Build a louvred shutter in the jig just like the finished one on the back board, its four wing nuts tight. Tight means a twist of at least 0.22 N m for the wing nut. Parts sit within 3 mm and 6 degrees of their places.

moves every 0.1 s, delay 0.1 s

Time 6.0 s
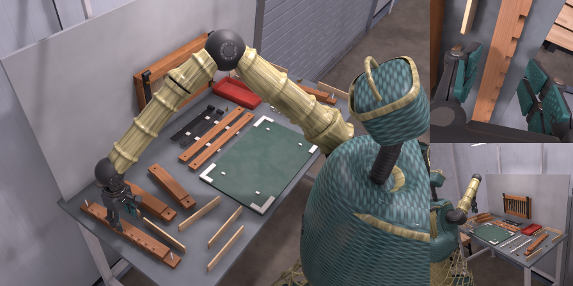C544 R421766430500600500446500416058e503636481

R500527500
R501524500e491512498
R500521500e492511500
R500519500e493510499
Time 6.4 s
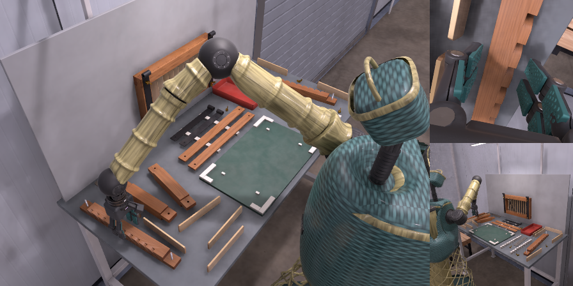C544 R421777430500600500446500416058e499642480

R500516500e494508498
R500509499e497504498
Re499501499
hold
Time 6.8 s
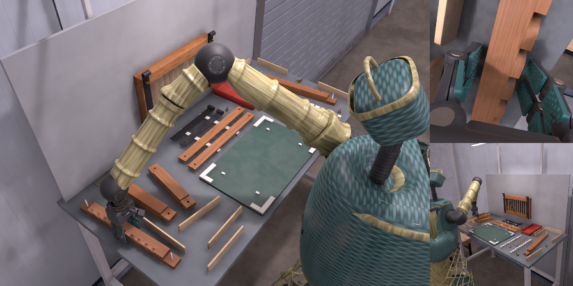C544 R421781430500600500446500416058e497644479

R500499500500500500460
R500500500500500500460
R500500500500500500460
R501500500500500500460
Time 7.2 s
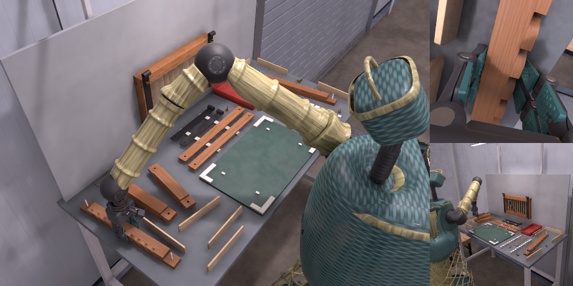C544 R421781430500600500446500416040e497644479

R500500500500500501490
R500500500500500501490
R500500500500500500490
hold
hold
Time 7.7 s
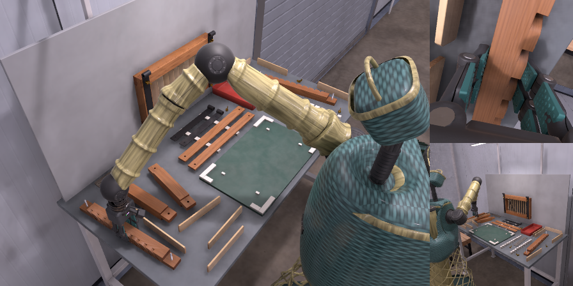C544 R421781430500600500446500416040e497644479

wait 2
R500489500
R500478500
R501465499
R501457499e516481507
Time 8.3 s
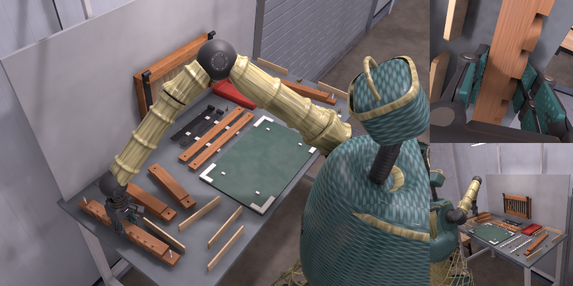C544 R421773430500600500446500416040e501639480

R500456499e516482509
R500461500
R500470500
R500479500
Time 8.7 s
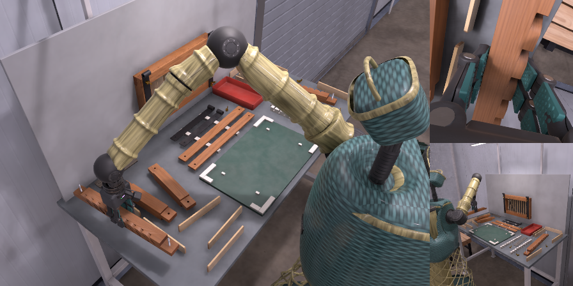C544 R421756430500600500446500416040e507632483

R500488500
hold
hold
hold
hold
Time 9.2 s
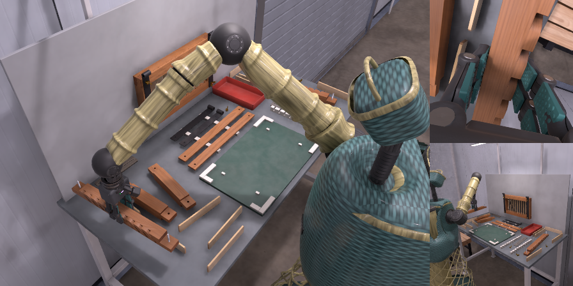C544 R421754430500600500446500416040e508631483

B493500502
B479500507
B465500511
B454499515
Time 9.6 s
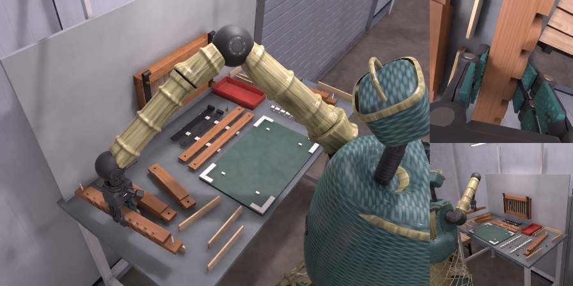C544 R429755426501600500448500415040e515631480

B447499517
B443499517
B444499517
B448499515
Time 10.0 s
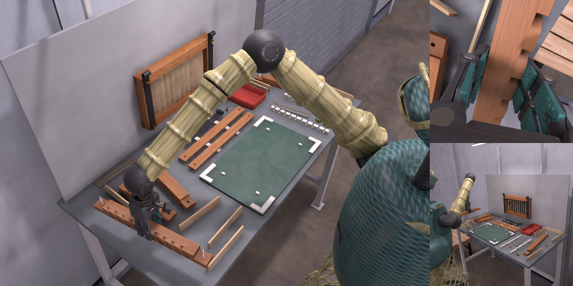C544 R452754412500600500453500412040e535631470

B458500512
B471500508
B485500505
B496500498
